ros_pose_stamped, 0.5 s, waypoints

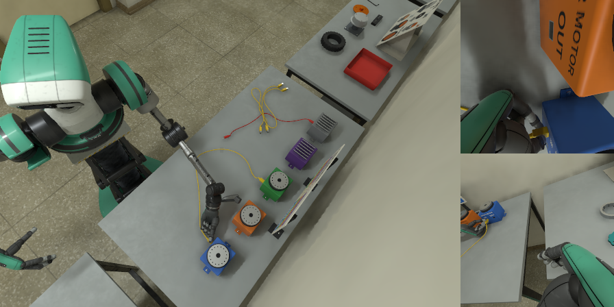R 326 -352 191, -14 81 -57, 96 -4 -29, 96, tips 15 -12 123, 21 106 124, 4 106 125, -13 107 122, -28 104 102. L 685 121 42, 68 -73 -8, 8 -3 100, 0, tips 12 -36 123, 16 -57 126, 6 -45 63, -10 -43 56, -22 -42 51. Base. Camera 782 13 1207, -27 34 -90, 65 75 9
right_pose: {position: {x: 0.3258, y: -0.3524, z: 0.1910}, orientation: {x: -0.683, y: -0.563, z: -0.231, w: 0.404}}
right_gripper: {position: 0.0960}
right_thumb: {thumb_x: 0.0150, thumb_y: -0.0120, thumb_z: 0.1231}
right_index: {index_x: 0.0211, index_y: 0.1057, index_z: 0.1242}
right_middle: {middle_x: 0.0040, middle_y: 0.1062, middle_z: 0.1253}
right_ring: {ring_x: -0.0125, ring_y: 0.1067, ring_z: 0.1216}
right_little: {little_x: -0.0281, little_y: 0.1044, little_z: 0.1022}
left_pose: {position: {x: 0.6851, y: 0.1209, z: 0.0423}, orientation: {x: 0.679, y: 0.279, z: 0.235, w: 0.637}}
left_gripper: {position: 0.0000}
left_thumb: {thumb_x: 0.0125, thumb_y: -0.0364, thumb_z: 0.1230}
left_index: {index_x: 0.0159, index_y: -0.0567, index_z: 0.1259}
left_middle: {middle_x: 0.0065, middle_y: -0.0452, middle_z: 0.0626}
left_ring: {ring_x: -0.0104, ring_y: -0.0427, ring_z: 0.0561}
left_little: {little_x: -0.0221, little_y: -0.0420, little_z: 0.0509}
base: {forward: 0.0000, left: 0.0000, turn_left: 0.000}

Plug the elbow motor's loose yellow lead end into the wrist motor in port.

right_pose: {position: {x: 0.3275, y: -0.3524, z: 0.1904}, orientation: {x: -0.683, y: -0.563, z: -0.229, w: 0.404}}
right_thumb: {thumb_x: 0.0149, thumb_y: -0.0119, thumb_z: 0.1231}
left_pose: {position: {x: 0.6793, y: 0.1248, z: 0.0451}, orientation: {x: 0.676, y: 0.279, z: 0.239, w: 0.638}}
left_gripper: {position: 0.0016}
left_thumb: {thumb_x: 0.0126, thumb_y: -0.0344, thumb_z: 0.1233}
left_index: {index_x: 0.0158, index_y: -0.0580, index_z: 0.1259}
left_middle: {middle_x: 0.0064, middle_y: -0.0452, middle_z: 0.0626}
left_ring: {ring_x: -0.0105, ring_y: -0.0428, ring_z: 0.0558}
left_little: {little_x: -0.0215, little_y: -0.0415, little_z: 0.0511}
base: {forward: 0.0005, left: 0.0001, turn_left: 0.000}
